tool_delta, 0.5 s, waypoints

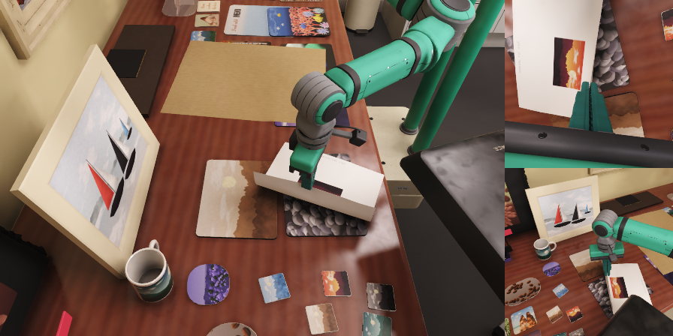R 128 684 533, 6 99 10, -44 12 -89, 2. Camera 799, 0 76 65, 100 0 0

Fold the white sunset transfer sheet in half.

R500451496459499500499
